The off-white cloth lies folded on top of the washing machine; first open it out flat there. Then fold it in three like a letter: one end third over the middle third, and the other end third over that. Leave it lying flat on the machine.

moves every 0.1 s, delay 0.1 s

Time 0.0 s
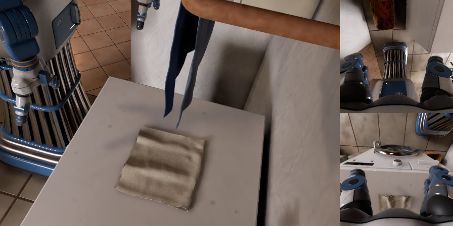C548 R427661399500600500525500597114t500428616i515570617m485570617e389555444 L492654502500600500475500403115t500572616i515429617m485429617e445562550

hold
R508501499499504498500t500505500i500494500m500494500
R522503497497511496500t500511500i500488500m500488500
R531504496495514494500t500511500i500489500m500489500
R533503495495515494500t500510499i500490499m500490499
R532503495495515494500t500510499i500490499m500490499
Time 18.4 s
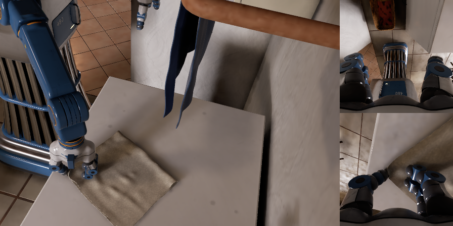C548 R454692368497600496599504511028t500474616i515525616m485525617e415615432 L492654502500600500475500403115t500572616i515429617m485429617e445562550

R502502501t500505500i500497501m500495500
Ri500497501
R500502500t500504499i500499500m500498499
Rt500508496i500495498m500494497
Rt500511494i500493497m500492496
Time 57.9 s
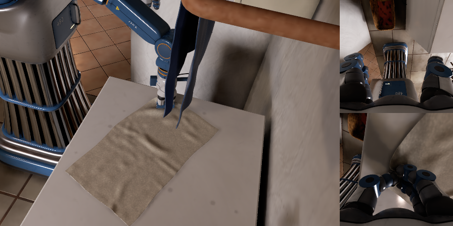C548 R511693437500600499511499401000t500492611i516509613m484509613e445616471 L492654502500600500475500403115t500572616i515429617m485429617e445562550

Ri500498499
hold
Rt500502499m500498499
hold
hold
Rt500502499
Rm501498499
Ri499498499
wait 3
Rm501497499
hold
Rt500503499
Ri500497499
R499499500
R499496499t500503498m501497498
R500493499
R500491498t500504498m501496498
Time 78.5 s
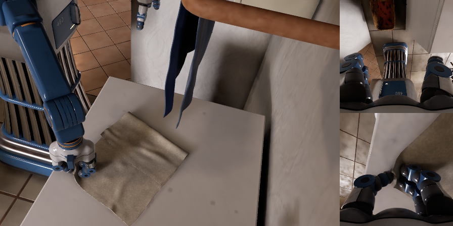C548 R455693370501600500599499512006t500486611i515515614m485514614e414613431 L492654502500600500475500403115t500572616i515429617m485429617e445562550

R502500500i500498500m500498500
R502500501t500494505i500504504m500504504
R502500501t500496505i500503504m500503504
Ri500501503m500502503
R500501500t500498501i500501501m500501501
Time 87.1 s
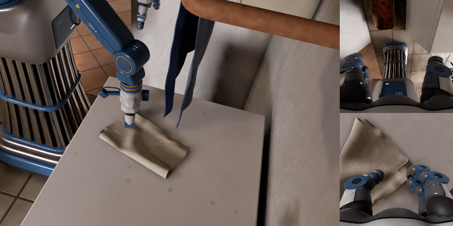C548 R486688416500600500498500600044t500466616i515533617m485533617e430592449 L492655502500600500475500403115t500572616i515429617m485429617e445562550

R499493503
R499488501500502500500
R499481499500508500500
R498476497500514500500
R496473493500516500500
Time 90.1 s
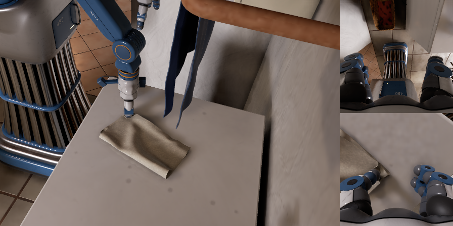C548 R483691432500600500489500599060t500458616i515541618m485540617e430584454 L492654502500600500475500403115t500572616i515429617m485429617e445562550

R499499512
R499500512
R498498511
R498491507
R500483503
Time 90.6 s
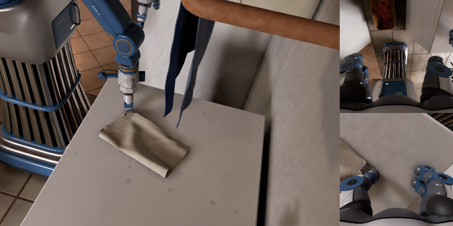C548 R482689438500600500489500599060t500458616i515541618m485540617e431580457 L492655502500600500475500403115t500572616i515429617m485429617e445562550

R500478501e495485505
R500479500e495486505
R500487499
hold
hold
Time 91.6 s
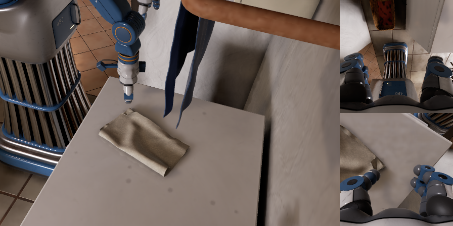C548 R482682434499600501489499599054t500461616i515538618m485538617e428577457 L492654502500600500475500403115t500572616i515429617m485429617e445562550

R498501483502500502500t500512500i500488500m500488500
R498501484501500502500t500512500i500487500m500488500
R498501484501500502500i500492500m500492500
R498501484t500504499i500496499m500496499
R498502483501500501500t500502500i500497500m500498500
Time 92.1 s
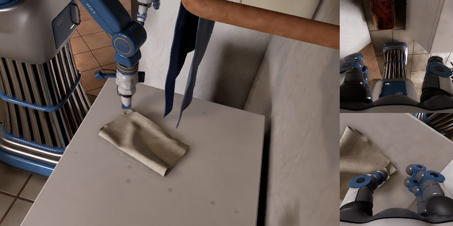C548 R481682425495600503489496599029t500474616i515525617m485525617e428582452 L492654502500600500475500403115t500572616i515429617m485429617e445562550

R498501483502500502500t500502500i500498500m500498500
R498501484t500506498i500495498m500496498
R498501484501500501500t500502500i500497500m500498500
R498502485501500501500t500502499i500498499m500498499
R499508491t500505498i500495499m500496499
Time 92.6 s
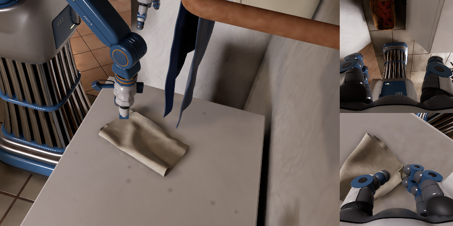C548 R480684416493600506489493599022t500477615i515522617m485523617e427589448 L492654502500600500475500403115t500572616i515429617m485429617e445562550

R500513497t500500501i500501500m500499500
R500515500t500503499i500497499m500498499
R499513500t500499501i500500501m500500501
R499511500t500502500i500498500m500499500
R500509500t500505498i500496499m500496499
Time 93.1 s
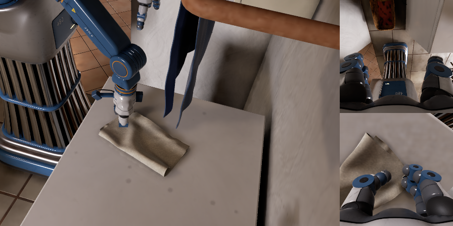C548 R480691416493600506489493599018t500479615i515520617m485521617e429595447 L492654502500600500475500403115t500572616i515429617m485429617e445562550

Rt500499500i499500500m500501500
Rt500498501i500501501m500500501
R499500500t500496502i500502501
hold
hold
R499501502498500500500t500495501i500503500m500503500
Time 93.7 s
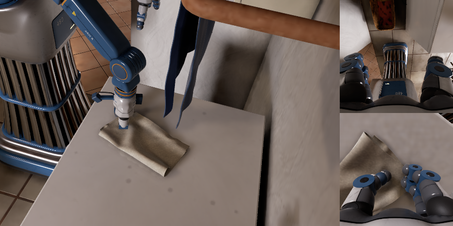C548 R480692416493600506489494599018t500479615i515520617m485520617e429596447 L492654502500600500475500403115t500572616i515429617m485429617e445562550

R499501503496500500500t500494501i500503500m500504500
R499501504497500500500t500490501i500506500m500508501
R499501504t500492501i500503500m500507501
R499501504t500488501i500507500m500512501
R499502504499500500500t500492501i500504500m500510501
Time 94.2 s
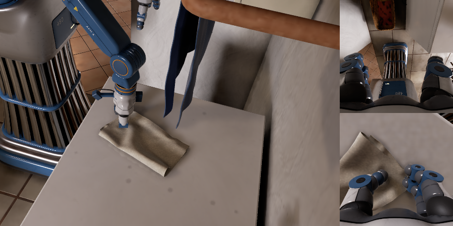C548 R480692418493600502489498599033t500470616i515526617m485526616e429593448 L492654502500600500475500403115t500572616i515429617m485429617e445562550

R499502504t500487500i500508500m500515500
R499501504t500491500i500504500m500512501
R499502504t500486499i500508500m500517500
R499501504t500491499i500505500m500510500
R499501504t500488499i500509500m500505500
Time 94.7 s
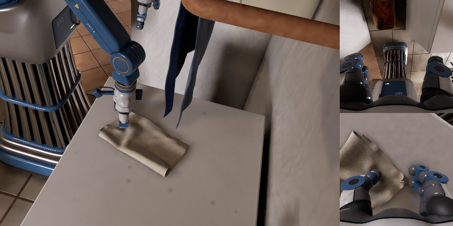C548 R480692420493600501489498599058t500457615i515534617m485541617e430591450 L492654502500600500475500403115t500572616i515429617m485429617e445562550

R499501504t500490499i500508500
R499500504t500489499i500509500m500502501
R499500503t500493500
R500498502500500500500
R500495501t500500501
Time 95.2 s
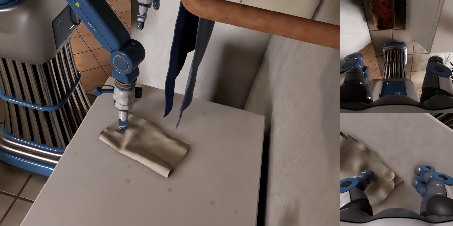C548 R480692422493600501489498599074t500446615i515543617m485543617e430590450 L492654502500600500475500403115t500572616i515429617m485429617e445562550

R500490500t500505501
R500485500500501500500t500508501
R501479499499507496500
R502476498499512493500
R502484498500508495500t500503500
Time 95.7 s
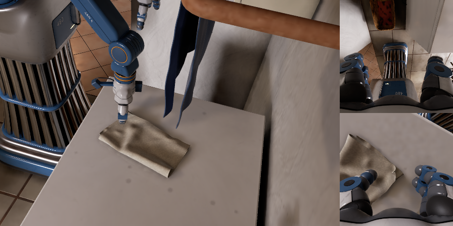C548 R480682421500600500500500600067t500454616i515543617m485544618e427582451 L492654502500600500475500403115t500572616i515429617m485429617e445562550

hold
R500500500
hold
R500500502500499500500
R503506509503494500500
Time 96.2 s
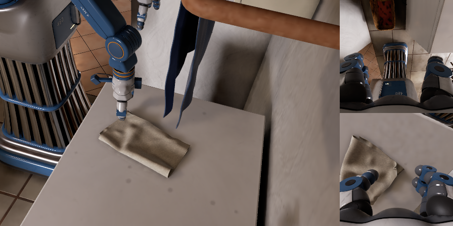C548 R481682422500600501499499600066t500455616i515543617m485544618e426581451 L492654502500600500475500403115t500572616i515429617m485429617e445562550

R507513515506489500500
R505516511504491500500
R501514505
R499510505
R498506507
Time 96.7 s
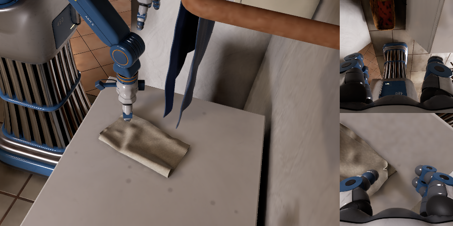C548 R482689426499600506489494599066t500455616i515543617m485544618e428587450 L492654502500600500475500403115t500572616i515429617m485429617e445562550

R498503510
R499501511e503495507
R498500512
R498500512
R498501511
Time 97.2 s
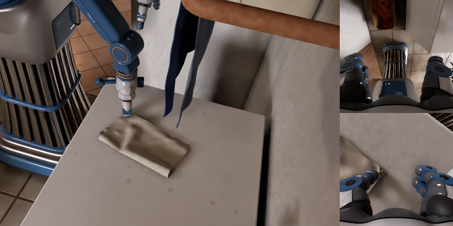C548 R482690432500600506489494599066t500455616i515543617m485544618e429584452 L492654502500600500475500403115t500572616i515429617m485429617e445562550

R499501510
R499501508
R499501506
R499501504
hold
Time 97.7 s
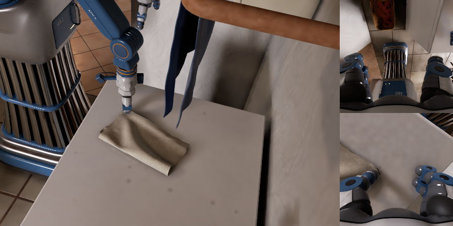C548 R481691436500600506489494599066t500455616i515543617m485544618e430583454 L492654502500600500475500403115t500572616i515429617m485429617e445562550

R499499502
R499496503
R500490503
R500483501
R500477497
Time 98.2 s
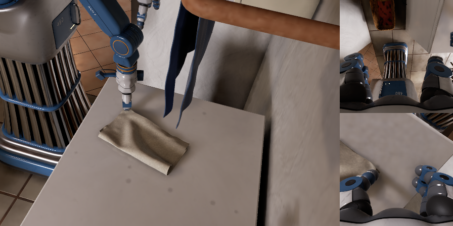C548 R481686437500600506489494599066t500455616i515543617m485544618e428580455 L492655502500600500475500403115t500572616i515429617m485429617e445562550

R500476494
R500484496
R500494499
hold
hold
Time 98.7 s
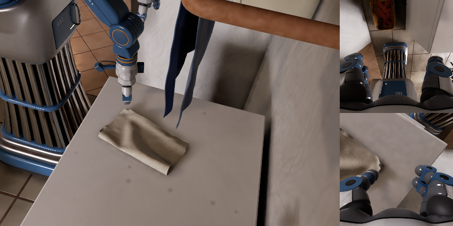C548 R481680435500600506489494599066t500455616i515543617m485544618e426576455 L492655502500600500475500403115t500572616i515429617m485429617e445562550

hold
hold
hold
R500501499
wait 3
R503497496499519501500t500506500i500494500m500494500
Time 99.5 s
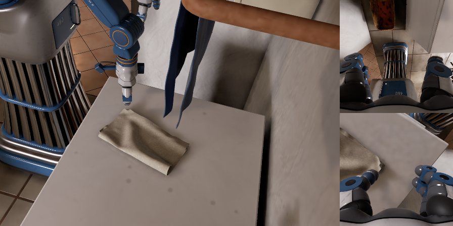C548 R481680435500600506489494599066t500455616i515543617m485544618e426577454 L492654502500600500475500403115t500572616i515429617m485429617e445562550

R507495491498538501500t500511500i500489500m500489500
R510495487498544500500t500512500i500488500m500488500
R512496485497544498500t500512500i500488500m500488500
R514497483496544497500t500512500i500488500m500487500
R516496481496544495500t500512500i500488500m500487500e512507513
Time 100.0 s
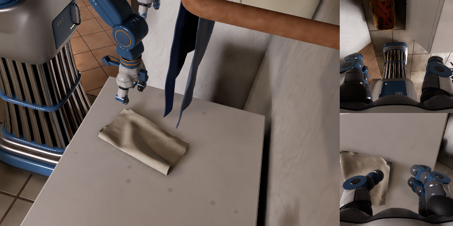C548 R487678428504600500564498577038t500469616i515530618m485530618e431579459 L492654502500600500475500403115t500572616i515429617m485429617e445562550

R517497479495544493500t500502499i500498499m500498499e512508513
R518498478495544492500t500506498i500494498m500494498
R518499477496543490500t500504500i500495500m500495500
R519499476496542487500t500503499i500497499m500496499
R519499475496542485500t500506498i500495498m500494498
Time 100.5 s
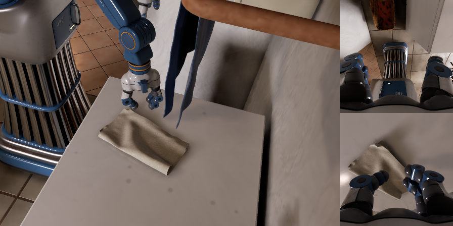C548 R498677415515598484599486505022t500477615i515522617m485521617e437585464 L492654502500600500475500403115t500572616i515429617m485429617e445562550

R520500475497542483500t500502501i500498500m500498500
R520501476498541481500t500502500i500498500m500497500
R519502476499540479500t500498501i500501501m500500501
R519503476500539477500t500501500i500499500m500499500
R518503477502538476500t500505498i500496499m500496498
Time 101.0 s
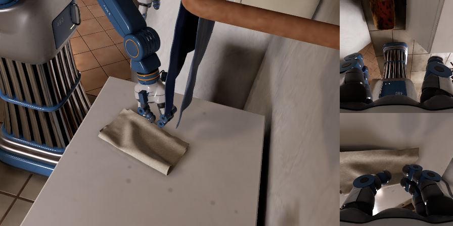C548 R508678403528590466569457442017t500479615i515520617m485519617e441595467 L492654502500600500475500403115t500572616i515429617m485429617e445562550

R516504478504537475500t500499500i500501500m500499500
R515504480505536474500t500502499i500498499m500498499
R514505482507535473500t500497502i500501501m500503501
R512505484509534472500
R510505486511534472500
